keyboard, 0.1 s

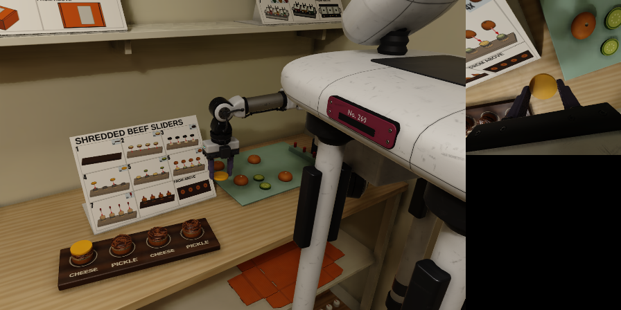R -30 554 1004, -1 100 0, 92 0 40, 52. Base. Camera 673, 1 43 90, 100 -2 0

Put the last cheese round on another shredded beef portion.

> a15 s18 x3
